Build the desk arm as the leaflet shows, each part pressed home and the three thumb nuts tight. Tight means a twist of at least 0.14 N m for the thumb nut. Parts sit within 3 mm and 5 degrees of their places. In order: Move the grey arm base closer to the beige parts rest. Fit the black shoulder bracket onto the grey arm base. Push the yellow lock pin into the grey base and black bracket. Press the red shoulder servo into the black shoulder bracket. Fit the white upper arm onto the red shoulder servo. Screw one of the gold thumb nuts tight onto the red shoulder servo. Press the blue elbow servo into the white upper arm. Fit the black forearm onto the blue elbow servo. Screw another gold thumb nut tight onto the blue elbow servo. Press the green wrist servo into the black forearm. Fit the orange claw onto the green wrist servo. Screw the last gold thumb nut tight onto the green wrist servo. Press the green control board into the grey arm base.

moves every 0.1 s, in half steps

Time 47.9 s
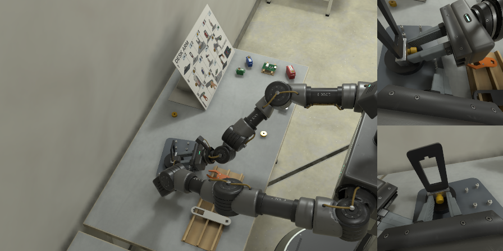C551 R474902530412543518520500598030e574834555 L486907515537569562585502447000e521837447

R496506502
R510498500
R526492499500502497500
R541494515500504490500
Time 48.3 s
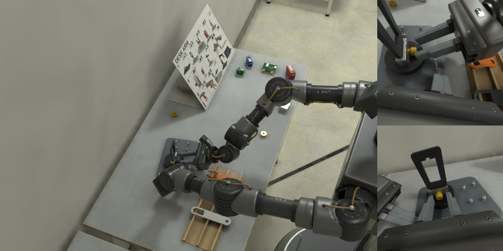C551 R479900529412544519521500598030e574832558 L486907515537569563585502447000e521837447

R551498539503506482514
R571496559505508476500e519472566
R589494572504512471500e525476570
R596488575504514468500e527480564
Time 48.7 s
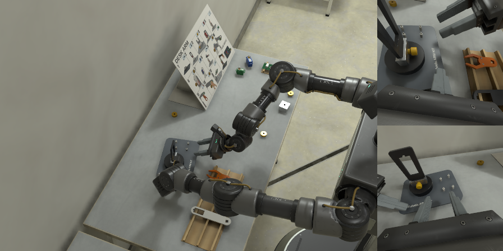C551 R498897542423558526528493596044e579827572 L486907515537569562585502447000e521837447

R596488572504516468500e522482548
R597484571504516468500e518468536
R597482571504518468500e506428519
R597480571504520471500e505394504
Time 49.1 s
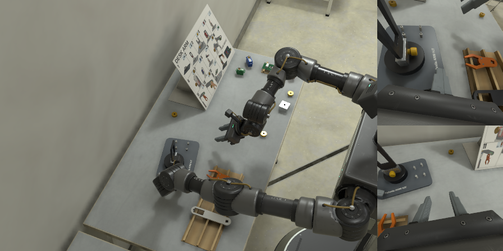C551 R521892556440572535536485592044e583818582 L486907515537569562585502447000e521837447

R600476570503522472500e511378498
R604474571501524471500e519376494
R601474572500526473500e526380492
R601472572500528476500e533404502
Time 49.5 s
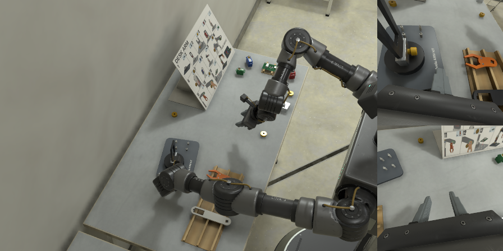C551 R544885571460580544548477585044e587792581 L486907515537569562585502447000e521837447

R600472573498528479500e546432526
R599474575496530482500e554450545
R595478577495532484500e558446540
R593482580494532488500e565452543
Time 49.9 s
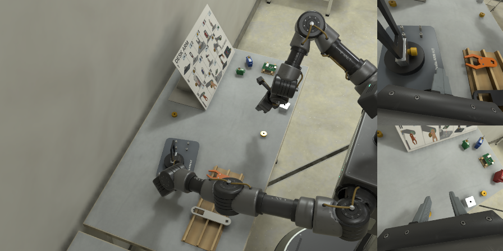C551 R565879584477585548561474575044e599779589 L486907515537569562585502447000e521837448

R589486582493534492500
R584492589491536496500
R576500595491534499500
R568510600490534503500
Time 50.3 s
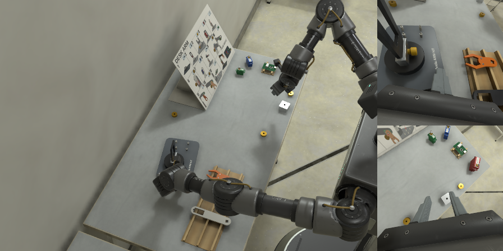C551 R587877605492588546579478557044e619776605 L486907515537569562585502447000e521837447

R562516602491534506500
R555524605490530507500
R548530604489528509500
R542534605490526510500e620570553
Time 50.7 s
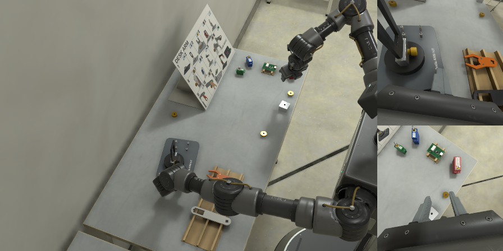C551 R600881627495592539591488539044e645785620 L486907515537569562585502447000e521837447

R538536607490524510500e613584543
R533538604491522509500e598578529
R528536594493520510500e574568517
R517528575495514506500e553548509
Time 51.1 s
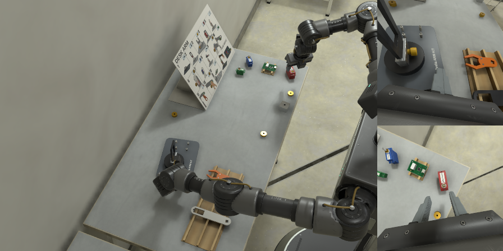C551 R609888646494594534597497525044e667801627 L486907515537569562585502447000e521837447

R510522554496510505500e534536505
R498516530e513520502
R491516513e502510501
R489512505e499510502
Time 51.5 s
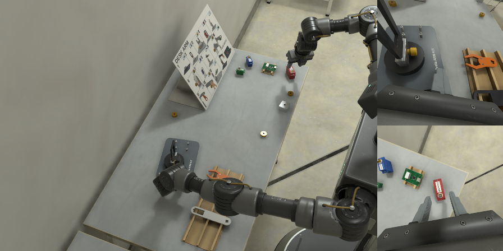C551 R611892654493594533598500521044e671806627 L486907515537569562585502447000e521837447

R490508503e502508501
hold
hold
hold
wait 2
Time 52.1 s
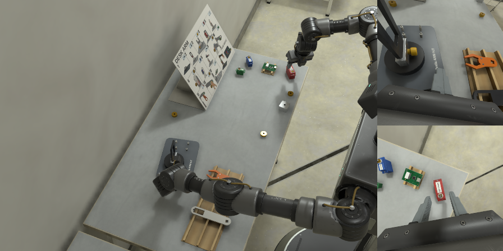C551 R611892654493594533598500521044e671807627 L486907515537569562585502447000e521837448

R490500500
hold
hold
hold
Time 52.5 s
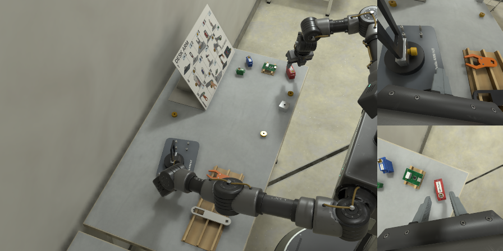C551 R611892654493594533598500521044e671807627 L486907515537569562585502447000e521837448

R491518506500502500500
R487532511
R487544515
R487548518
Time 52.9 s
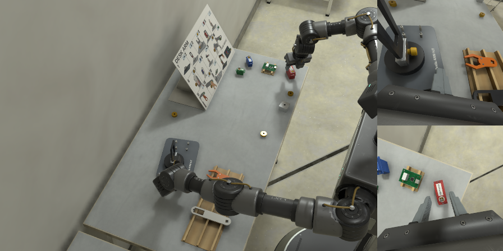C551 R610897656493594533598500520044e669809628 L486907515537569562585502447000e521837448

R489540515e490526503
R490524510e496522502
R494514505
hold
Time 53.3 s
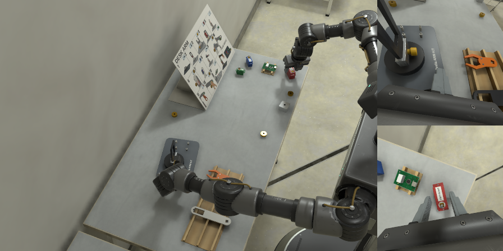C551 R610903658493594533598500520044e668813628 L486907515537569562585502447000e521837447

hold
R492502501
R492502501501500498460
R492504501501500498460
R492504501498500499460
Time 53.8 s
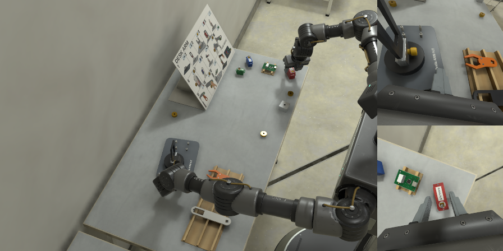C551 R609903658493594534598500520037e668813628 L486907515537569562585502447000e521837447

R493504502498500499463
hold
hold
hold
hold
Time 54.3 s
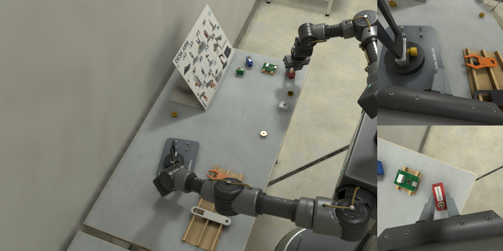C551 R609903658493594533598500520025e668813628 L486907515537569562585502447000e521837447

R493490500
R490476497500502500500
R473470480498512506500
R450470456497522515500
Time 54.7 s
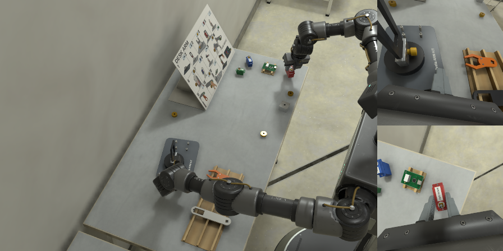C551 R606897654491594533599504514025e668811628 L486907515537569562585502447000e521837447

R428466433493530522500
R418462415489536529500
R414464407488538531500e458480497
R414470405486538529500e449480495
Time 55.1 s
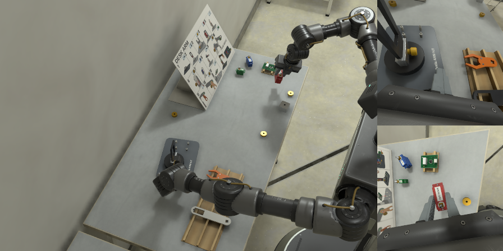C551 R590889636479593531595526487025e661808628 L486907515537569562585502447000e521837447

R412476404484536528500e437480491
R412480401484536528500
R414482400484534528500
R414488400482534529500
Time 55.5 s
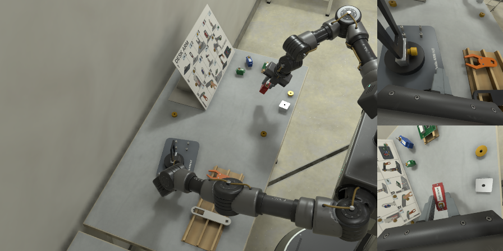C551 R572883614466590528580544459025e646805625 L486907515537569562585502447000e521837447

R414492400480532527500
R413494399479532529500e415490470
R411498398479530529500
R412500401479530529500
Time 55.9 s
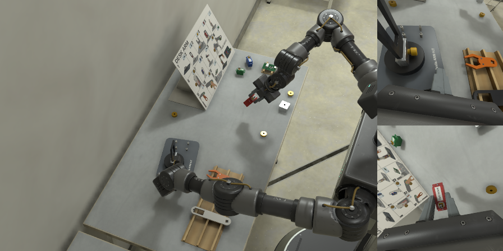C551 R554882592452584525557551435025e627803619 L486907515537569562585502447000e521837447

R409502401477530528500
R409504404477528528500e410510444
R409506404476526530500e415514440
R408508403475526531500e418522435
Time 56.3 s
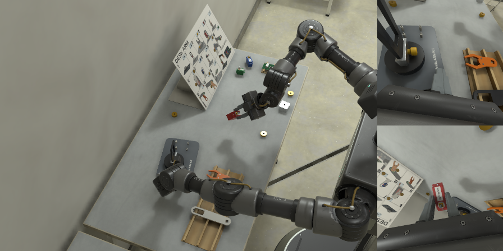C551 R536881570439576523529548417025e606806607 L486907515537569562585502447000e521837447

R405508406475524531500
R406512409475522531500
R402514411474522533500
R401514415472520534500e450550436
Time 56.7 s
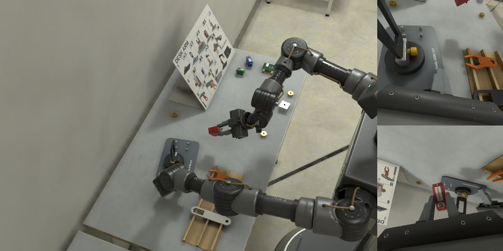C551 R516883550426563521503534406025e590815592 L486907515537569562585502447000e521837447

R397516417471518536500e459554441
R396516422470518538500e468556439
R399518431470516538500e470542439
R404518442474512536500e469524438
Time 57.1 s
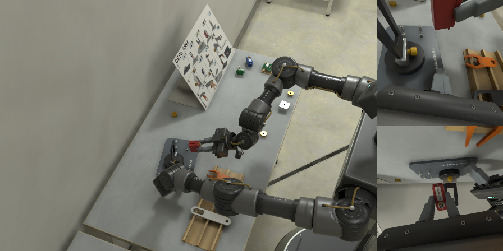C551 R494886533413545520484511402025e581826577 L486907515537569562585502447000e521837447

R420514457479506529500
R440512474485504521500
R459508492491502513500
R473506503
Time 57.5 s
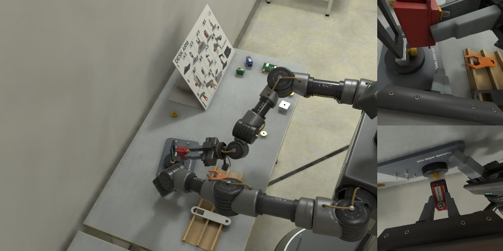C551 R484887527408534519480499402025e577829567 L486907515537569563585502447000e521837447

R482506507
R485506507
hold
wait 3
R492508504
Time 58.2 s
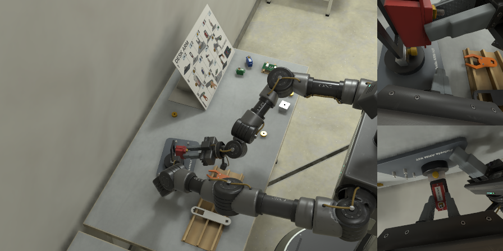C551 R483886528408534518480499402025e577829567 L486907515537569562585502447000e521837448

R494510505
hold
R493510502
hold
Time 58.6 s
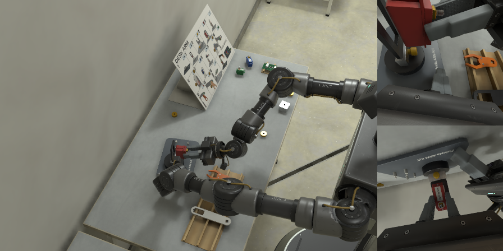C551 R483887528408534518480499402025e577829567 L486907515537569562585502447000e521837448

hold
R486506502501502498500
R478506503
R475504504501502498500
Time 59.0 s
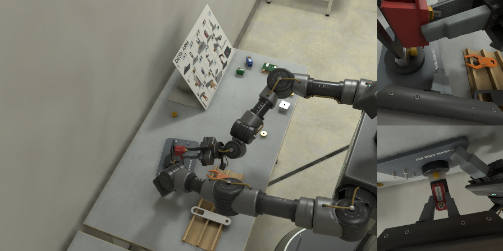C551 R481887528408534519479500402025e576830566 L486907515537569562585502447000e521837448

R474504506501502496500
R476506505
R480508503500500497500e495494489
R486508502500500497500e498496493
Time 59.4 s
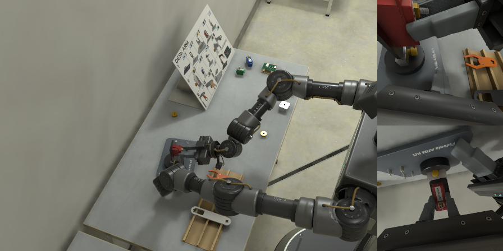C551 R478886529409536520478501402025e576829564 L486907515537569562585502447000e521837448

hold
R493508502
hold
hold
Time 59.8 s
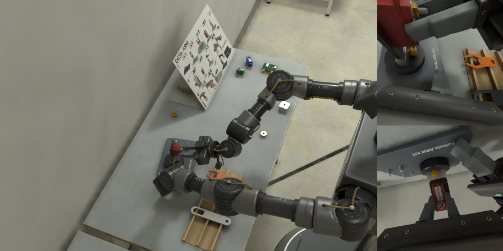C551 R478886529409536521478501402025e576830564 L486907515537569562585502447000e521837448

R488508503
R479508505500500497500
R472508507
R470508508
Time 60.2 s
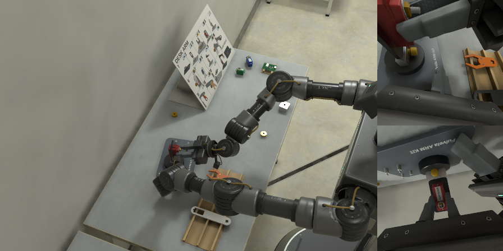C551 R475886529409537521478501402025e575830563 L486907515537569562585502447000e521837448

R468510506
R468510506500500497500
R472510507498500496500
R470510508
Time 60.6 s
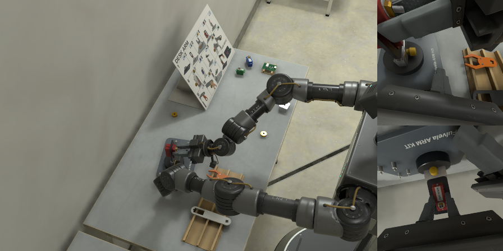C551 R472886530410538520478501402025e575831560 L487907515537569562585502447000e521837448

R470510508500500497500
hold
R474510508
R481510506500500503500e498494496
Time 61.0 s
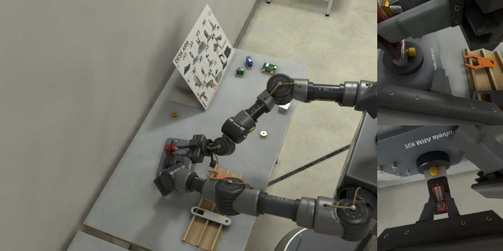C551 R472886530410539520478501402025e575831560 L487907515537569562585502447000e521837448

R488510503501500508500
R496510502502500511500
R500510500500500510500
R500510500
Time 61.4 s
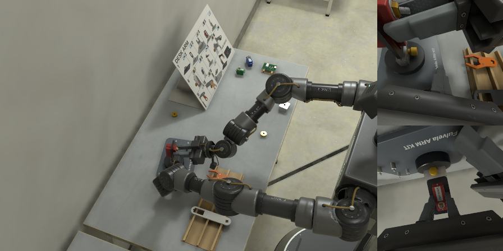C551 R473886530408532521478500402025e575831561 L486907515537569562585502447000e521837448

R497510500500498500500
hold
R496510502
hold
R493508502500500500500
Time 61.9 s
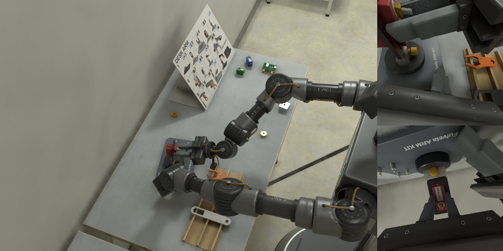C551 R473887530407531521479500402025e575831561 L486907515537569563585502447000e521837448

hold
hold
hold
R493508502
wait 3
R493508502500500500513
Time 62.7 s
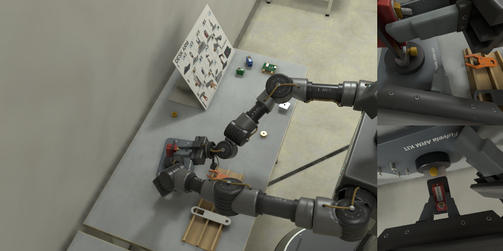C551 R473887530407530521478500402025e575831561 L486907515537569563585502447000e521837448

hold
hold
hold
hold
R497506500500500497500 L501532498494500501500
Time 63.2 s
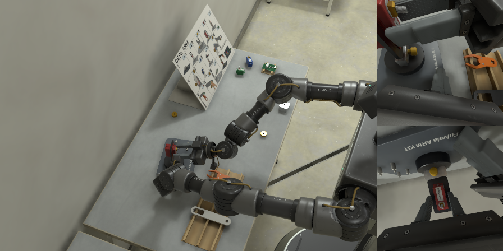C551 R474887530407530521478500402038e575831561 L486907515537569562585502447000e521837448

R508504499 L500508500497500500500e490490473
R521500495500500497500 L499488502500500500500
R530492492 L499470502
R535490496510494493500 L502452487494502501500
